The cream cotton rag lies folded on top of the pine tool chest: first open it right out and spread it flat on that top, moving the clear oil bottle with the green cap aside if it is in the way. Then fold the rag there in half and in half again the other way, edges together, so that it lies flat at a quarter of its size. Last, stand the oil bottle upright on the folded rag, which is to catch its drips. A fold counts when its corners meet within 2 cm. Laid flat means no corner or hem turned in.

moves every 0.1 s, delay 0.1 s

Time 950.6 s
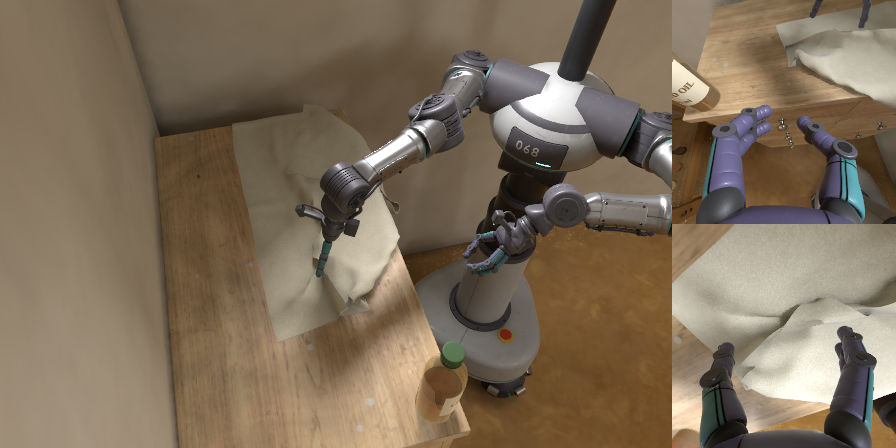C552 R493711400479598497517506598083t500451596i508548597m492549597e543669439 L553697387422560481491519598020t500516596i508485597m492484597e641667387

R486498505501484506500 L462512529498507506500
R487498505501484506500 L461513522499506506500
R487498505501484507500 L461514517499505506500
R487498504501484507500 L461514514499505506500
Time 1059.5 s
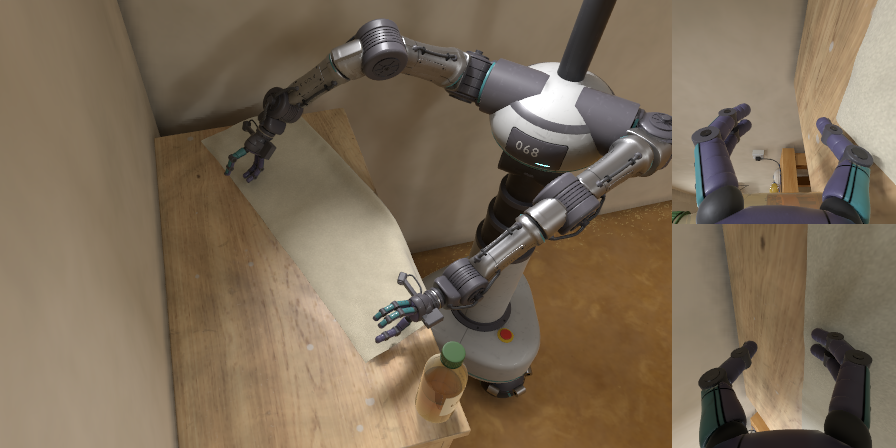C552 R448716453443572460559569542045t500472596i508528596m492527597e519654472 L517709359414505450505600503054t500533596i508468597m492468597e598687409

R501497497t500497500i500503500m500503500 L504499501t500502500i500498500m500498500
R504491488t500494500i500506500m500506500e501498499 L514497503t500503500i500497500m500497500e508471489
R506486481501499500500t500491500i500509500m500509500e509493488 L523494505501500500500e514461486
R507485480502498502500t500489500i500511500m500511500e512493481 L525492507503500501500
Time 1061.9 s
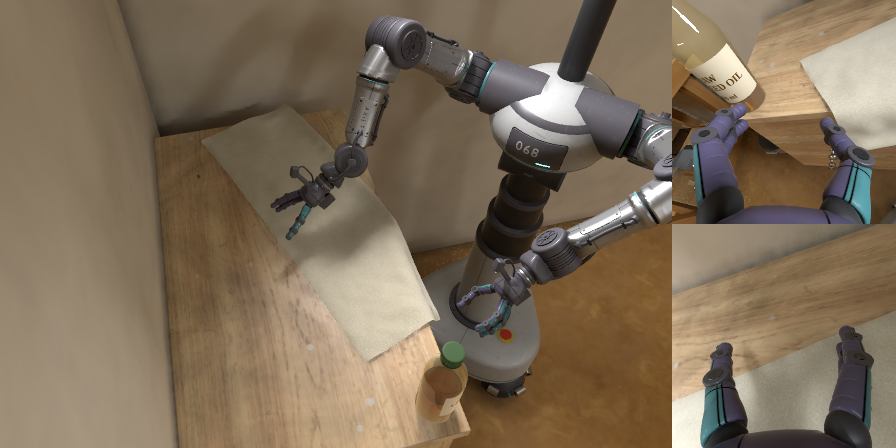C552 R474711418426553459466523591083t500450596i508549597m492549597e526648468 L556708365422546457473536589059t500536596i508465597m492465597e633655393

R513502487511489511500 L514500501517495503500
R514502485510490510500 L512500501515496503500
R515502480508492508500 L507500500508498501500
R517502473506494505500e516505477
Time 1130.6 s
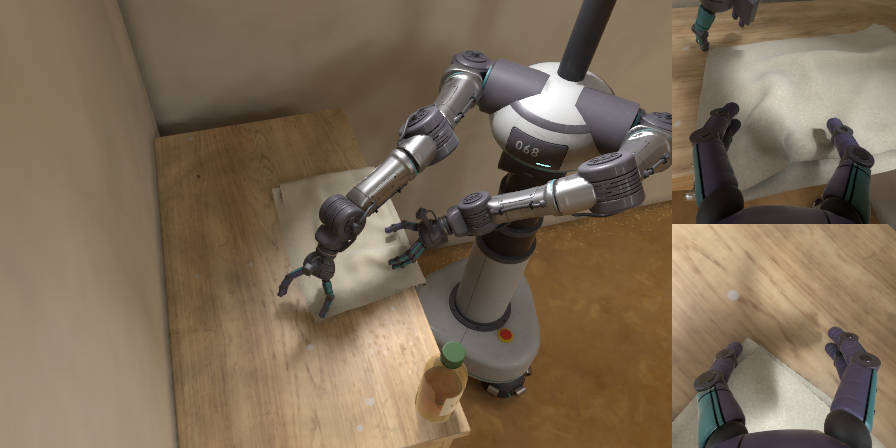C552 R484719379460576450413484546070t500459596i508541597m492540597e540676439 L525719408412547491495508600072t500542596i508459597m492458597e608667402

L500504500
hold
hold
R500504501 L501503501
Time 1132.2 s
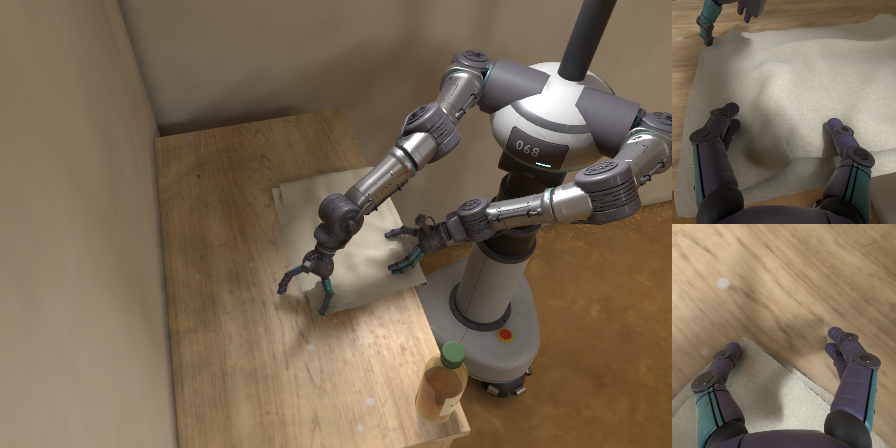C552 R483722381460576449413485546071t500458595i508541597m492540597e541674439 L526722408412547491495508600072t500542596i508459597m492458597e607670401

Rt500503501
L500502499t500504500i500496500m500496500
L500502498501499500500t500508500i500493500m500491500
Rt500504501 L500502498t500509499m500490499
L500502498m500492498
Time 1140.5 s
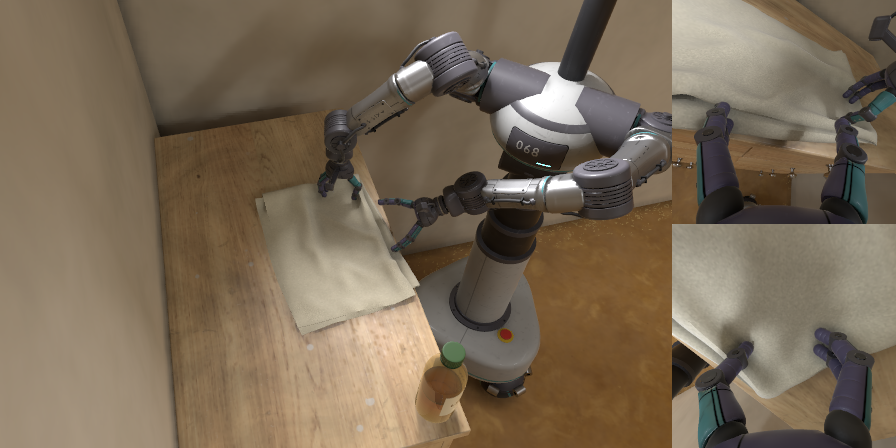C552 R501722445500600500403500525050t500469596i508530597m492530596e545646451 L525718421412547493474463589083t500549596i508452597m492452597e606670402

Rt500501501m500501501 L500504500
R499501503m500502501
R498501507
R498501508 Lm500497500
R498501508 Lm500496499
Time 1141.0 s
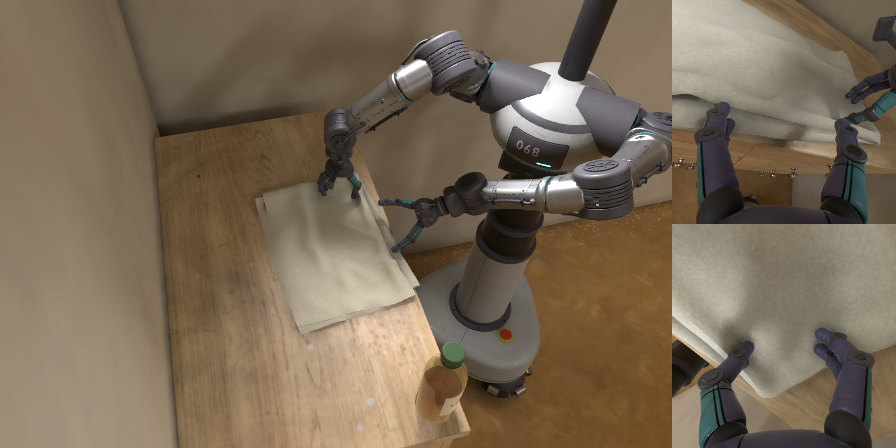C552 R500722447500600500403500525050t500469596i508530597m492530597e544646451 L525718420412547493474464589083t500549596i508452597m492454597e606670402

R497501509
R497501508
R498501505m500502500
Rt500500499 Lm500495499
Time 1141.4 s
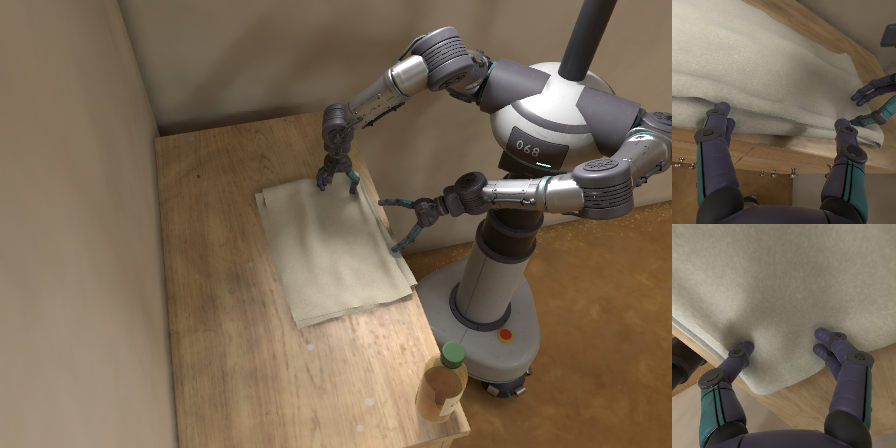C552 R500722450500600500403500525050t500469597i508530597m492529597e543645453 L525718420412547493473464590083t500549596i508452597m492453597e606670402

hold
Lm500495498
Rm500503500 Lm500494497
R499501502i500501500
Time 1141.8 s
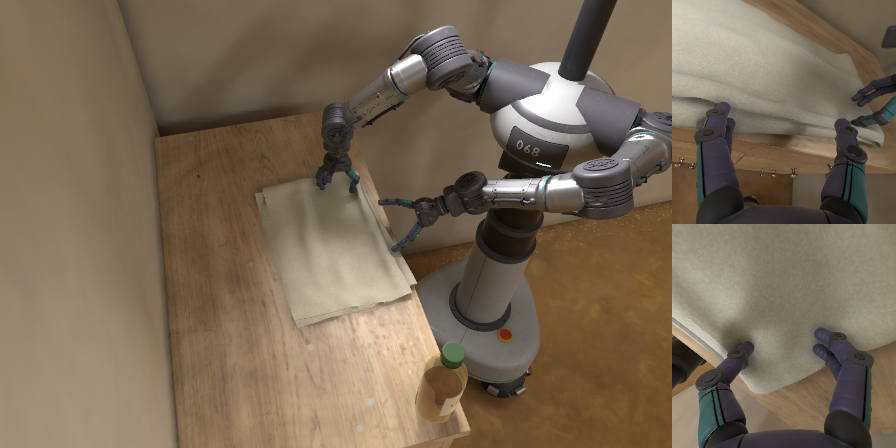C552 R499722450500600500403500525049t500469596i508530597m492529597e543645453 L525718420412547493473464590083t500549596i508452597m492453598e606670402

R498501505500501499500
R497501508500502499500
R497501509500503500500m500504499 Lm500493497
R497501507
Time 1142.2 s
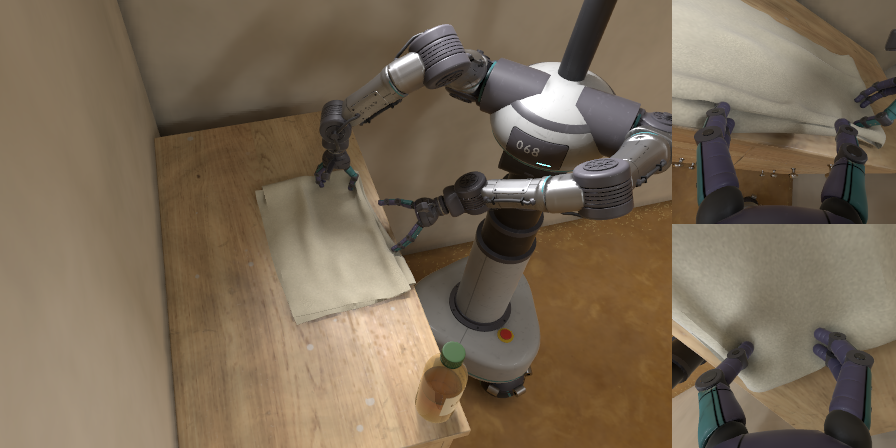C552 R499722452500600500404500526049t500469596i508530597m492529597e542645454 L525718420412547493474464590083t500549596i508452597m492453597e606670402

R498501504i500502501
Rm500504500
Lm500493497
Ri500502500
R499498501m500503501 Lm500492497
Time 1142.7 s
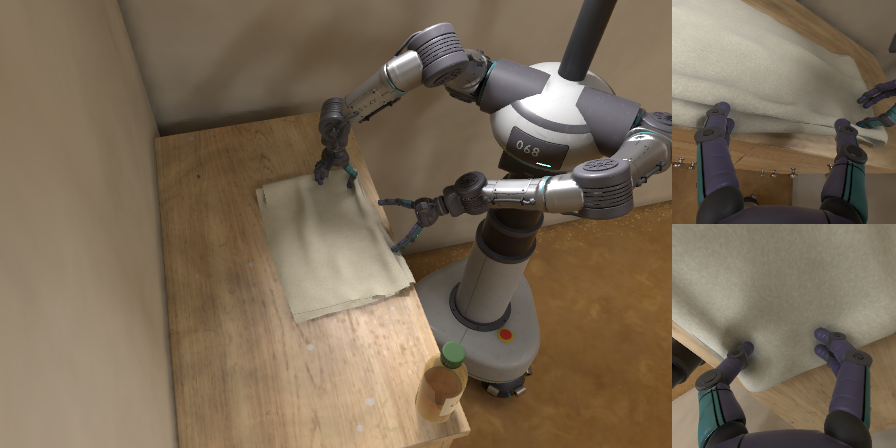C552 R498722454500600500404500528050t500469596i508530597m492531596e542645454 L525718420412547493474464590083t500549596i508452597m492453597e606670402

R499488501 L499502501
R499480498
R498479490498500502500i500499500m500498500 L500502500
R496483481496501504500m500497500 Lm500493497
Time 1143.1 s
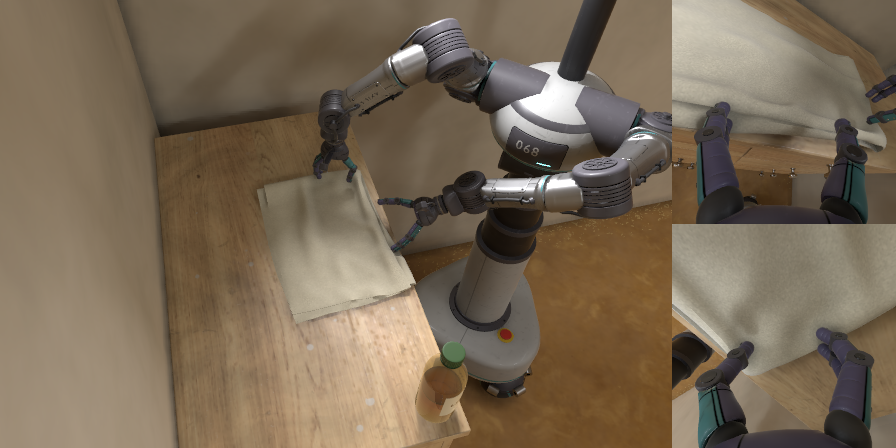C552 R498716453500600499404500528052t500469596i508531597m492533597e544643455 L525718421412547493474464590083t500549596i508452597m492451597e606670402

R493489469493501506500
R491494459490501509500
R490497454489501510500
R490498451488501510500
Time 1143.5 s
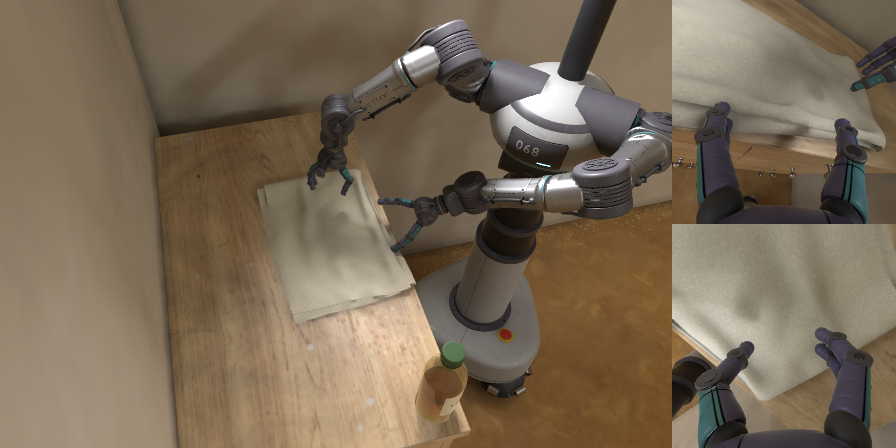C552 R495712438488598487405492530050t500469596i508530597m492531597e547643453 L525718421412547493474464589083t500549596i508452597m492451597e606670402

R490499451488501511500 Lm500493496
R489499451488501511500
R489499451488501511500 Lm500494496
R490499451489501511500
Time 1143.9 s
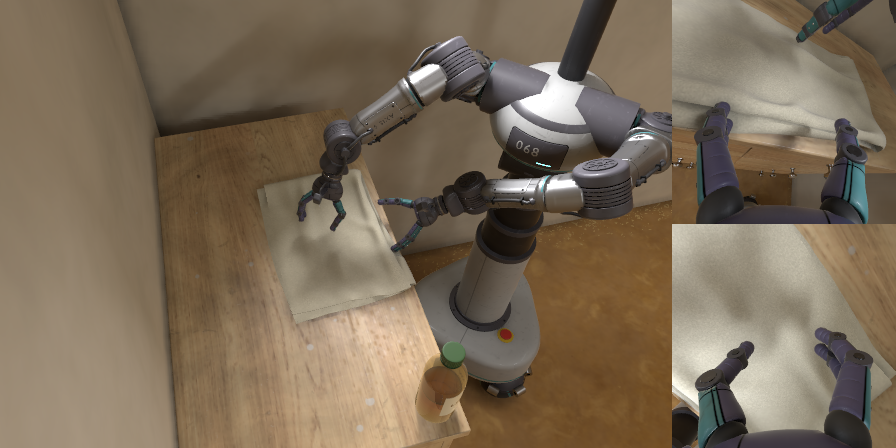C552 R489712416472591470407483533050t500469596i508530597m492531597e548647448 L525718421412547493474464589083t500549596i508452597m492452596e606670402

R490499451489500511500
R489499451488500511500
R489499451488501511500 Lm500494498
R490500454489501510500
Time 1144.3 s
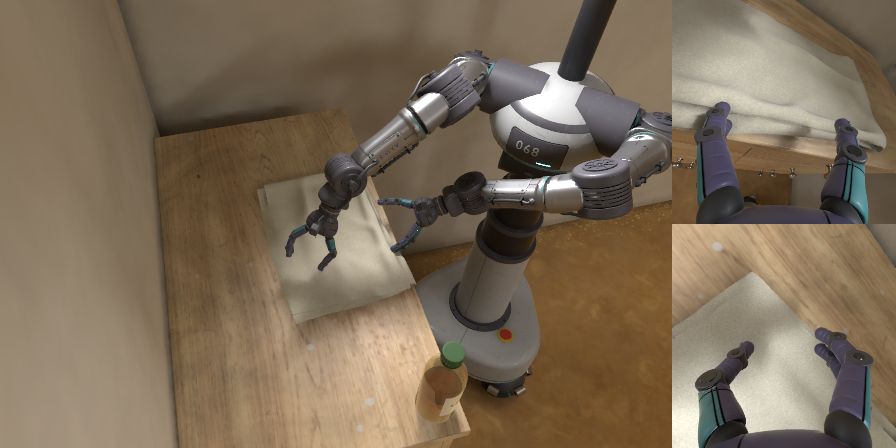C552 R484711394458579456411474538050t500469596i508530597m492531597e547657442 L525718421412547493474464589083t500549596i508452597m492451596e606670402

R492503461490501508500
R494508471492501506500 Lm500494498
R497514483496500504500
R499515492498500502500 Lm500494498
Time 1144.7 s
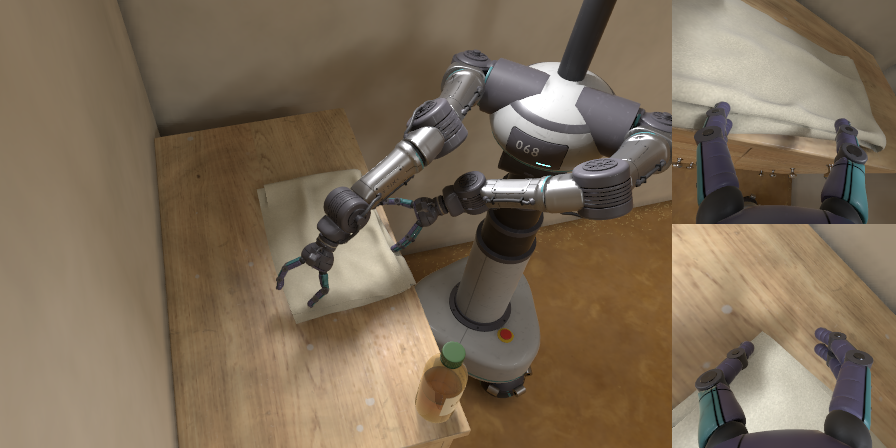C552 R481714378449567447415469543050t500469596i508530597m492531597e543674438 L525718421412547493474464589083t500549596i508452597m492451596e606670402

R499509497 Lm500494498
hold
Lm500494498
hold
R499502500
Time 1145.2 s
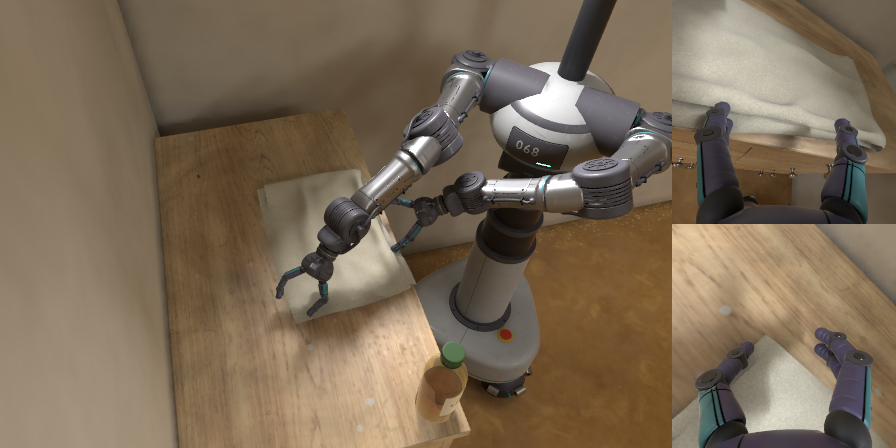C552 R481717377448567446415469543050t500469596i508530597m492531597e542676438 L525718421412547493474464589083t500549596i508452597m492452597e606670402

R495508499
R493513499
R496511499
R499506500
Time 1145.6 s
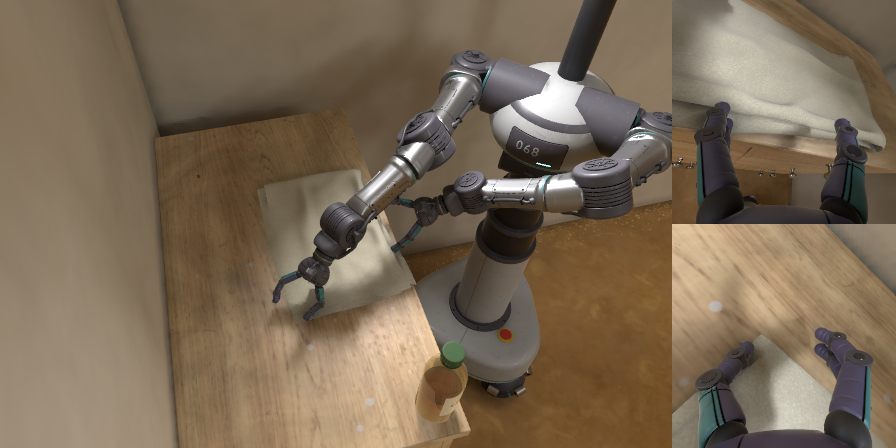C552 R479721377448567446415469543050t500469596i508530597m492531597e540680439 L525718421412547493474464589083t500549596i508452597m492451597e606670402

R500503500
R501502500t500499501 Lm500494497
R505502501
R509502503
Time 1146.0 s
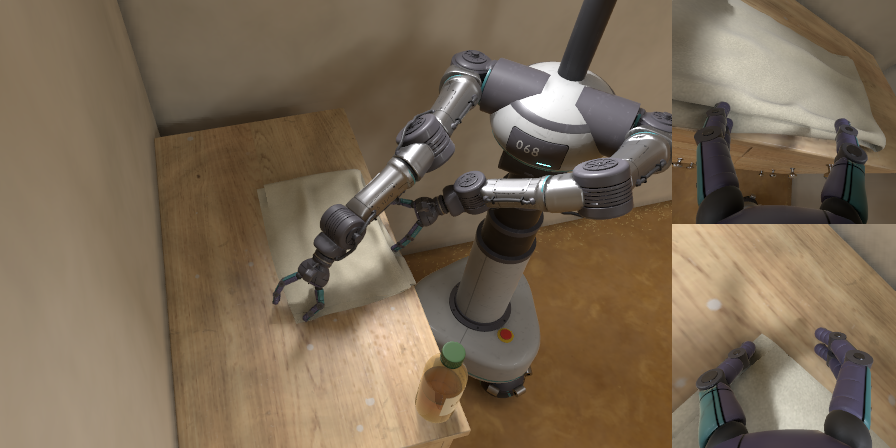C552 R480721377448566446415469543049t500471596i508530597m492531597e539681439 L525718421412547493474464589083t500549596i508452597m492451597e606670402

R511502504
R512502503t500495500
R512502503
R510502503t500494500 Lm500495497
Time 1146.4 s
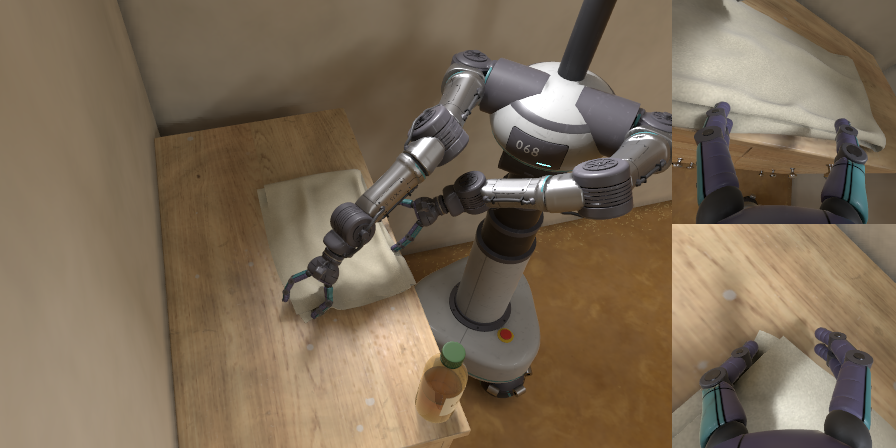C552 R484721378448566446415469543047t500472596i508530597m492531597e544675437 L525718421412547493474464589083t500549596i508452597m492451597e606670402

R506502502t500493500
hold
Rt500492500
hold
Rt500496500i500499500m500499500
R497502498t500502500i500496500m500495500
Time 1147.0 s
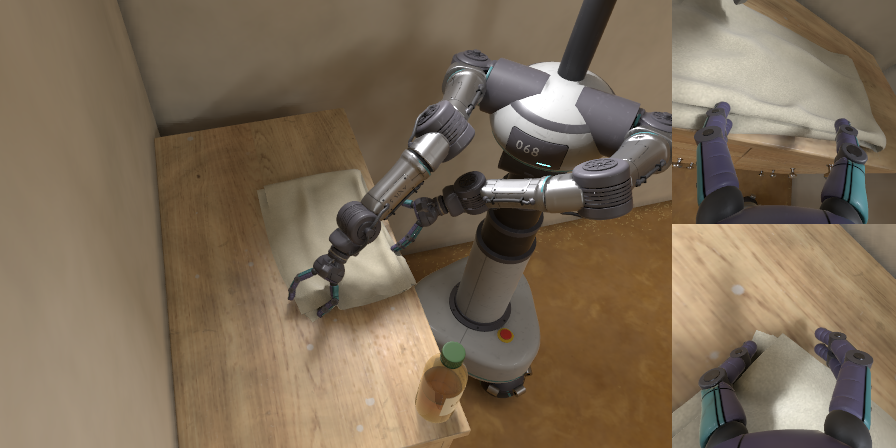C552 R486721379448566446416469544048t500471596i508530597m492531597e546672437 L525718421412547493474464589083t500549596i508452597m492451596e606670402

R493502495
R490502494t500503500i500496500m500495500 Lm500495498
R491501495t500505500i500495500m500495500
R494492497i500495500m500495500
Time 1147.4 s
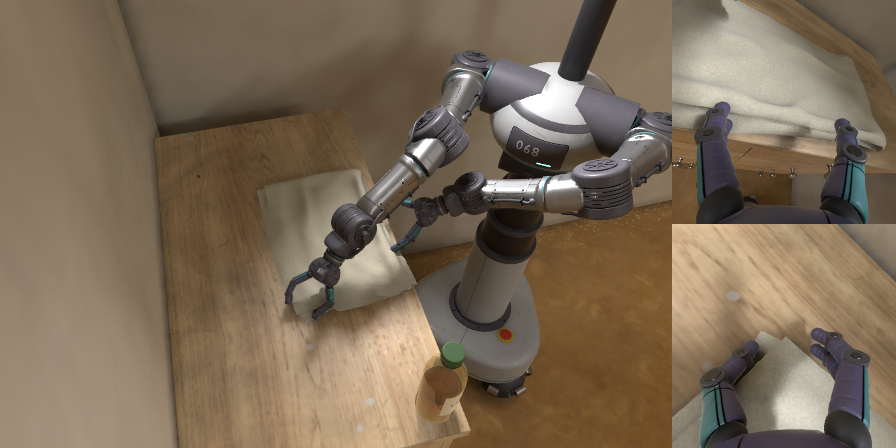C552 R483721377448567446415469543042t500474596i508527597m492526597e544676437 L525718421412547493474464589083t500549596i508452597m492452596e606670402

R498481500t500504499i500497499m500497499 Lm500495499
R498478505501501499500t500512497i500491498m500491498
R497482510502504497500t500501500i500499500m500499500
R494489518502507494500
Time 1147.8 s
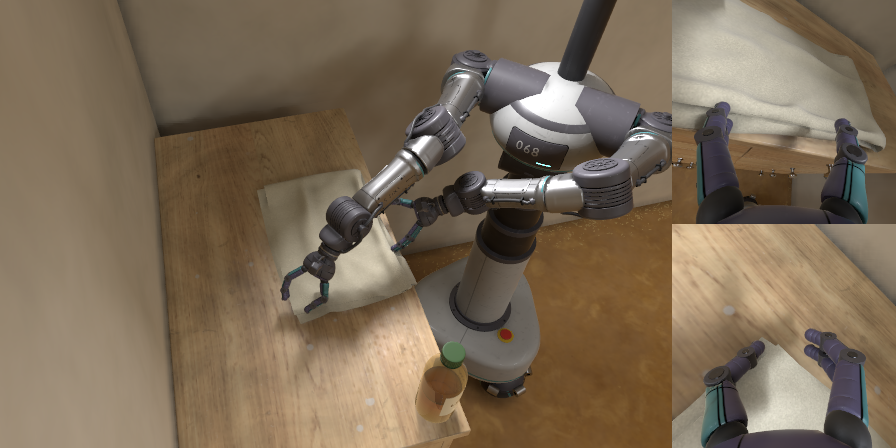C552 R482715377448567447415469543029t500480595i508521596m492520596e543674438 L525718421412547493474464589083t500549596i508452597m492452597e606670402

R492494526503510492500
R491497531503512490500i500501500
R490499533504512489500
R489500534504513489500t500499500
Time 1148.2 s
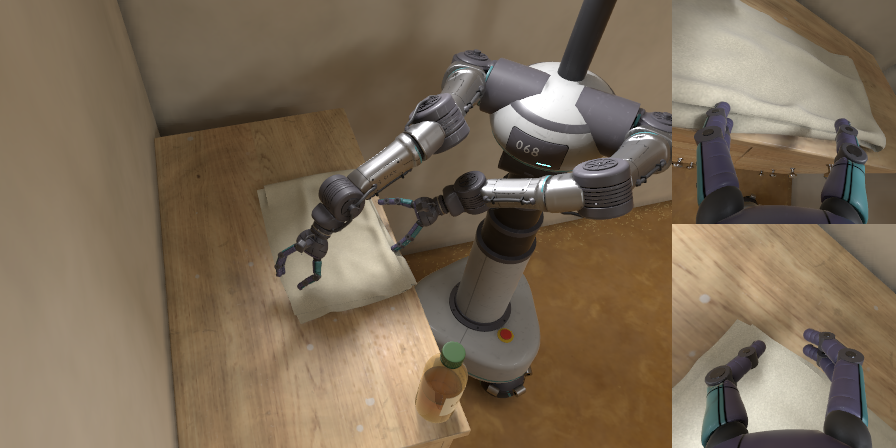C552 R479712388450575457419477554031t500479596i508521597m492521597e544668439 L525718421412547493474464589083t500549596i508452597m492452597e606670402

R489500535504513489500 Lm500495497
R489500535504513489500
R489500534504513489500
R489500534504513489500 L500502500
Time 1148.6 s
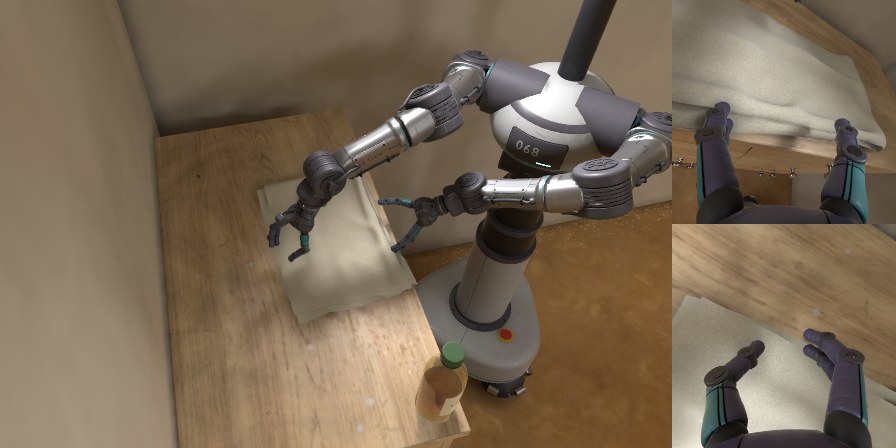C552 R474712404457585471428487568032t500478596i508521597m492521597e541664442 L525718421412547493474464589083t500549596i508452597m492452597e606670402

R489500535504513489500
R489500535504512489500
R489500534504512489500
R489501533504513489500
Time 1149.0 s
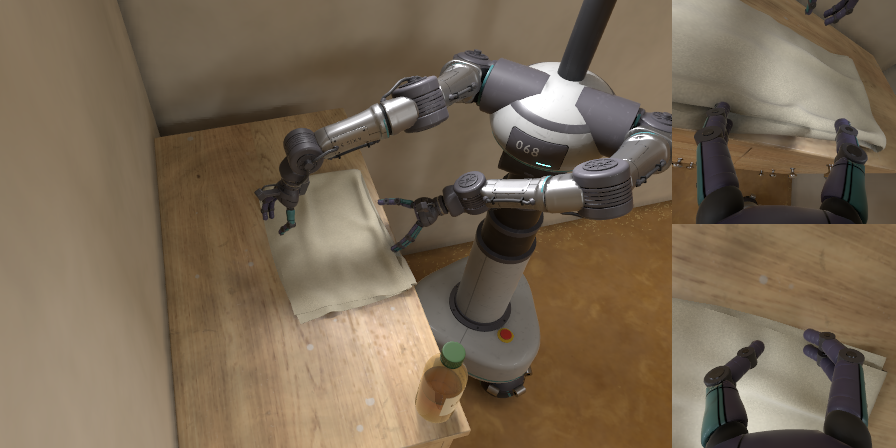C552 R469712420468593484441494581032t500478596i508521597m492521597e535663446 L525718421412547493474464589083t500549596i508452597m492452596e606670402

R489502532504512489500
R490504526503509492500
R491508518503507494500
R492513509502504496500
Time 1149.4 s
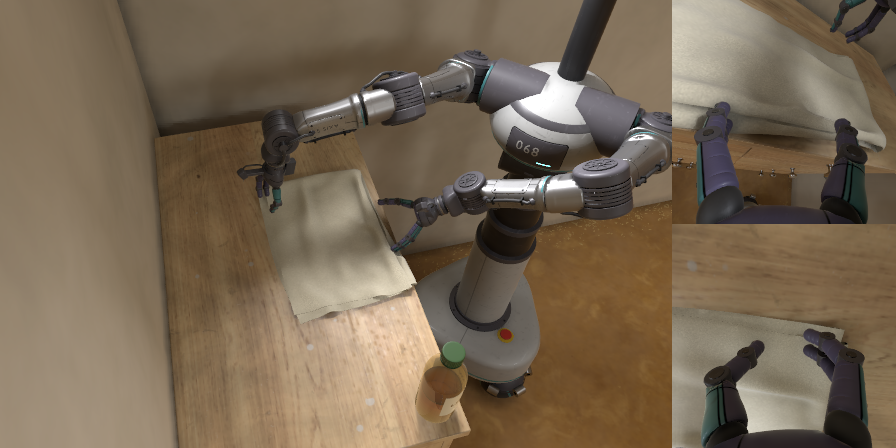C552 R465713433480598493456497590032t500478596i508521597m492521597e526666452 L525718421412547493474464589083t500549596i508452597m492452596e606670402

R493517503 Lm500495499
R496512500
hold
Lm500495498
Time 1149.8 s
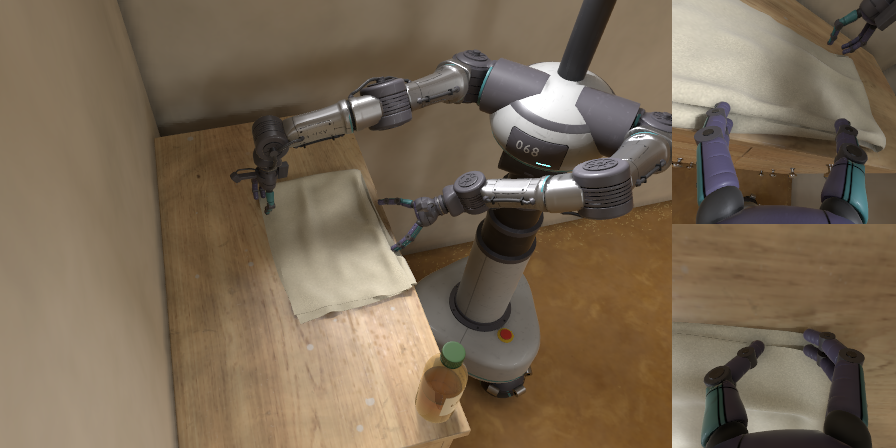C552 R462719436484599496459497591032t500478596i508521597m492521597e522672455 L525718421412547493474464589083t500549596i508452597m492452597e606670402

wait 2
Lm500495497
R500500499500501500500
hold
R500500499500500500500
hold
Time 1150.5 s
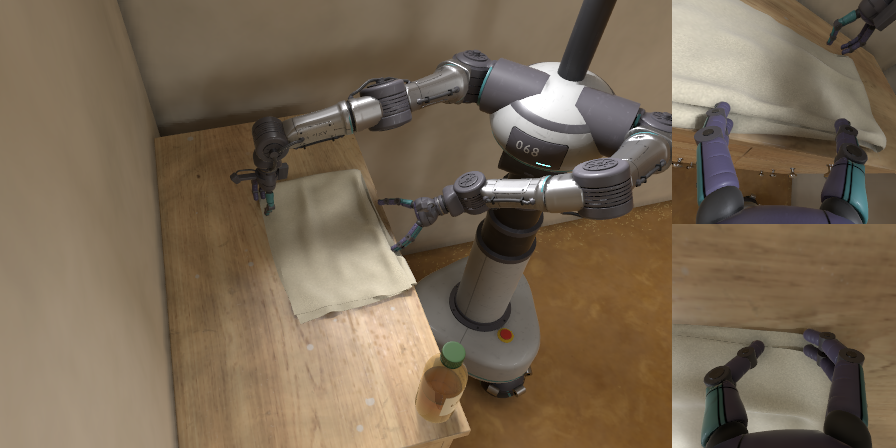C552 R462719436484599496459497591032t500478596i508521597m492521597e522672455 L525718421412547493474464589083t500549596i508452597m492452597e606670402

hold
R499507499
R499512498
R500511499
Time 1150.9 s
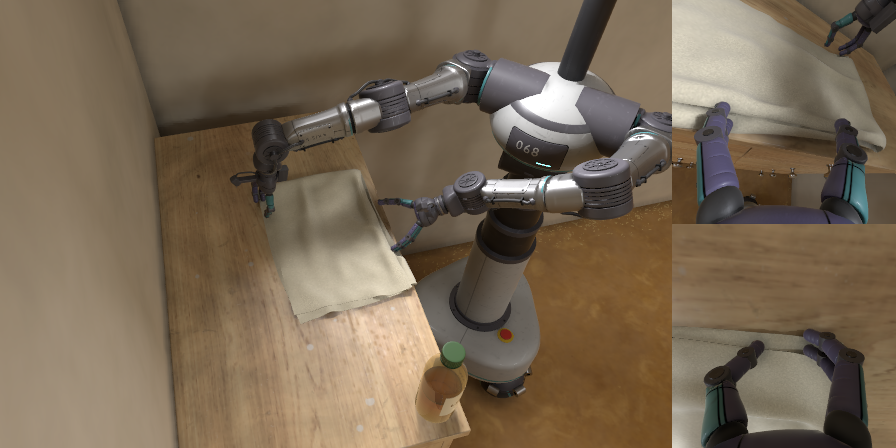C552 R462721435484599496459497591032t500478596i508521597m492521597e521673455 L525718421412547493474464589083t500549596i508452597m492452597e606670402

R500507499
hold
hold
R500504502500498500500t500501500i500498500
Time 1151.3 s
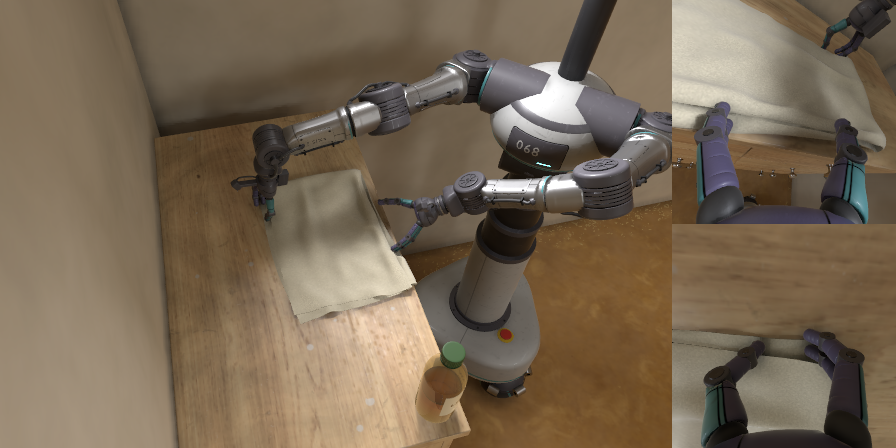C552 R462723435483599496459497591032t500478595i508521597m492522596e521675455 L525718421412547493474464589083t500549596i508452597m492452597e606670402

R499503503500497500500t500504500i500495500m500495500
R499503503501496500500t500508501m500492501
R499503504501495500500t500504501i500495500m500496501
R499504504501495500500t500504500i500495500m500496500
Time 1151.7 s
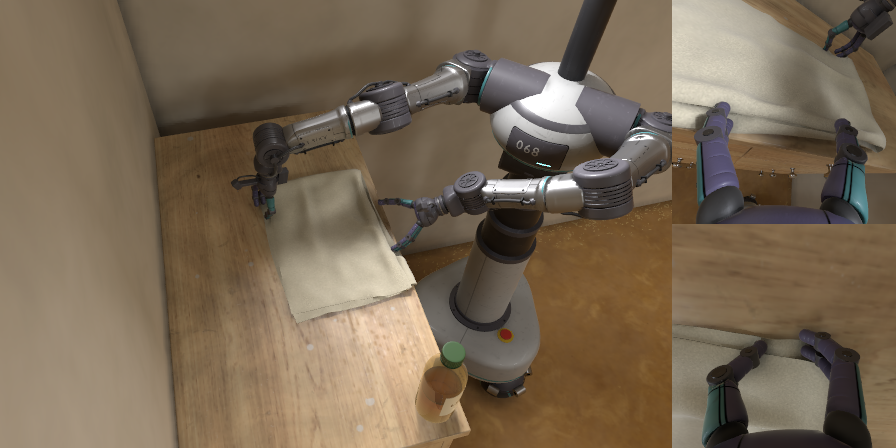C552 R462722436483598496454496589025t500481596i508517597m492518597e521674455 L525718421412547493474464589083t500549596i508452597m492452597e606670402

R498504503501494500500t500506500i500495500m500495500
R499504503502495500500 Lm500494498
R499504503501497500500m500496500
Rt500511496i500492497m500492498
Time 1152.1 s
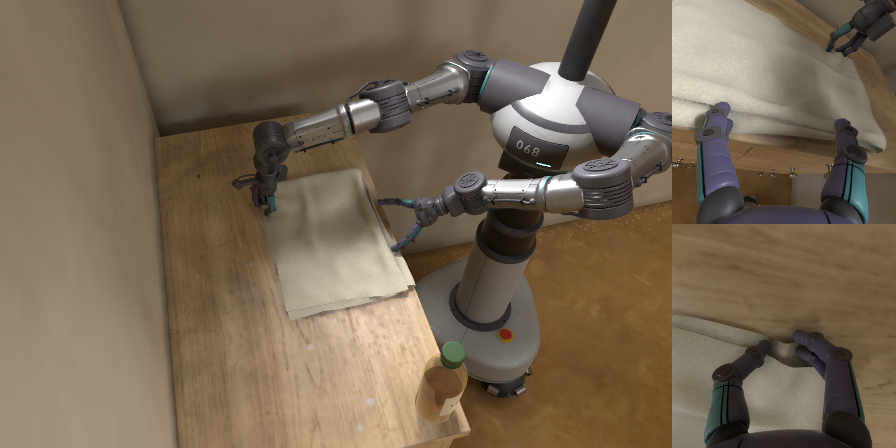C552 R462722437483598495448495585017t500485596i508512597m492514597e521673455 L525718421412547493474464589083t500549596i508452597m492452597e606670402

Rt500521490i500484493m500484494
Rt500521488i500483492m500483493
Rt500511495i500490497m500490497
Rt500504499i500498501m500495499
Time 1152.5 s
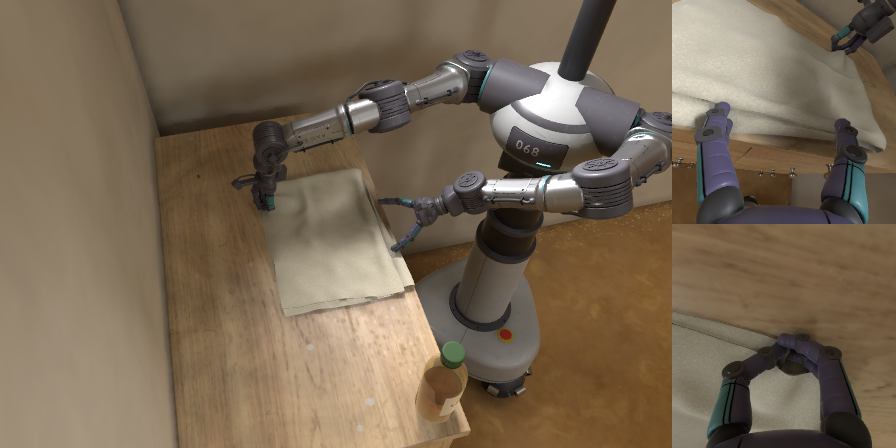C552 R461723437483598495447495585000t500497592i508500592m492506594e521673455 L525718421412547493474464589083t500549596i508452597m492451597e606670402

Rt500501501i500501502m500497501
R500498500t500500501i500502502m500498501
R500493500t500499501i500502501m500499501
R500490500t500499501i500502501 Lm500495498
R500489500t500499501
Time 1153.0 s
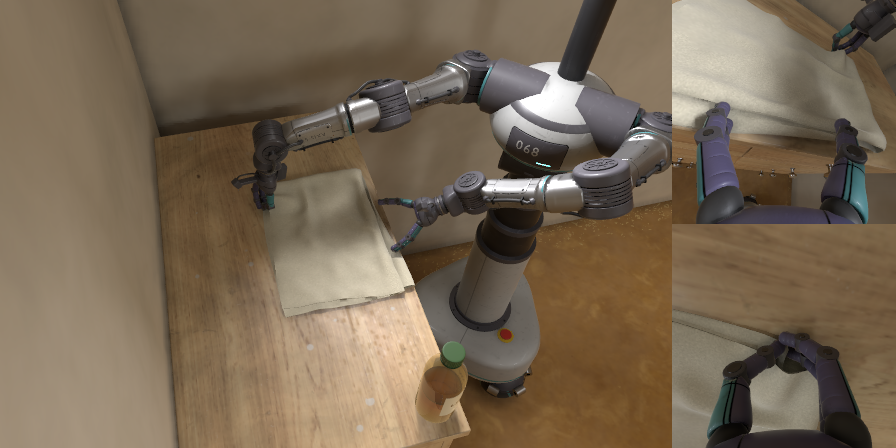C552 R461722437483599495447495585000t500495594i508502595m492506595e521673455 L525718421412547493474464589083t500549596i508452597m492452597e606670402

R500492500t500498501m500500501
Ri500501501
hold
Ri500501501
